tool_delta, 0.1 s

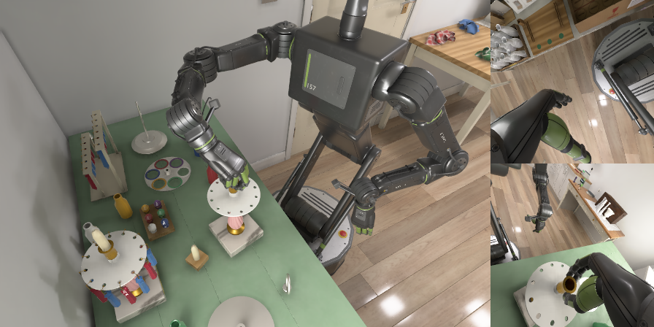R -42 603 502, -1 100 2, 90 1 -43, 24, tips 13 26 124, 24 67 125, 7 65 125, -10 40 61, -21 40 55. L 439 932 616, 60 62 50, 31 -76 57, 96, tips 15 12 123, 21 -106 124, 4 -106 125, -13 -107 122, -28 -104 102. Base. Camera 1630, -1 73 69, 100 1 0

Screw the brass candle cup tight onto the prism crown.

R501498500500500549485t503509498i499496499m499496499r500500497l500500498 L501500500500500500500 B500500500
